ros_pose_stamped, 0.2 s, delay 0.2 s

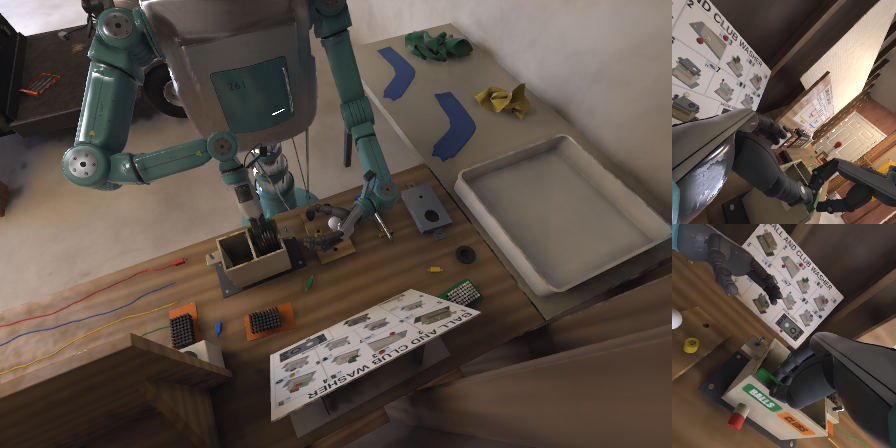R 429 -111 144, 5 0 -100, 100 -3 5, 5, tips 15 35 124, 22 54 126, 4 55 125. L 506 6 185, -42 -91 0, -91 42 0, 80, tips 15 0 125, 21 -94 126, 4 -94 125. Base. Camera 902 -96 863, -47 20 -86, 40 92 0
right_pose: {position: {x: 0.4291, y: -0.1115, z: 0.1443}, orientation: {x: 0.717, y: 0.697, z: 0.018, w: 0.017}}
right_gripper: {position: 0.0049}
right_thumb: {thumb_x: 0.0151, thumb_y: 0.0346, thumb_z: 0.1241}
right_index: {index_x: 0.0219, index_y: 0.0538, index_z: 0.1256}
right_middle: {middle_x: 0.0041, middle_y: 0.0550, middle_z: 0.1249}
left_pose: {position: {x: 0.5064, y: 0.0063, z: 0.1848}, orientation: {x: 0.379, y: -0.596, z: 0.381, w: 0.596}}
left_gripper: {position: 0.0797}
left_thumb: {thumb_x: 0.0153, thumb_y: 0.0004, thumb_z: 0.1247}
left_index: {index_x: 0.0215, index_y: -0.0942, index_z: 0.1257}
left_middle: {middle_x: 0.0044, middle_y: -0.0944, middle_z: 0.1250}
base: {forward: 0.0000, left: 0.0000, turn_left: 0.000}

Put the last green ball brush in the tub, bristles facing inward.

right_pose: {position: {x: 0.4434, y: -0.1121, z: 0.1785}, orientation: {x: 0.731, y: 0.682, z: 0.017, w: 0.014}}
right_gripper: {position: 0.0173}
right_thumb: {thumb_x: 0.0151, thumb_y: 0.0285, thumb_z: 0.1238}
right_index: {index_x: 0.0218, index_y: 0.0638, index_z: 0.1252}
right_middle: {middle_x: 0.0040, middle_y: 0.0634, middle_z: 0.1247}
left_pose: {position: {x: 0.5063, y: 0.0062, z: 0.1850}, orientation: {x: 0.379, y: -0.596, z: 0.381, w: 0.597}}
left_gripper: {position: 0.0799}
left_thumb: {thumb_x: 0.0152, thumb_y: 0.0004, thumb_z: 0.1247}
left_index: {index_x: 0.0214, index_y: -0.0944, index_z: 0.1257}
left_middle: {middle_x: 0.0045, middle_y: -0.0941, middle_z: 0.1258}
base: {forward: -0.0001, left: 0.0001, turn_left: 0.000}
